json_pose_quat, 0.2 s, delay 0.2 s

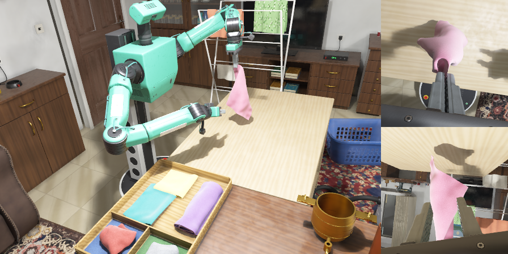R 521 -79 955, 15 91 -39, -96 5 -27, 35. L 520 149 1125, 8 0 -100, 1 -100 0, 2. Base. Camera 1078 -1316 1668, -44 74 -51, 88 48 -7
{"right": {"position": [0.521, -0.079, 0.955], "rotation": [0.471, -0.626, 0.549, 0.290], "gripper": 0.035}, "left": {"position": [0.520, 0.149, 1.125], "rotation": [0.001, -0.999, -0.006, -0.042], "gripper": 0.002}, "base": [0.000, 0.000, 0.000]}

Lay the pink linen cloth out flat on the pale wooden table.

{"left": {"rotation": [0.001, -0.999, -0.005, -0.042], "gripper": 0.000}}
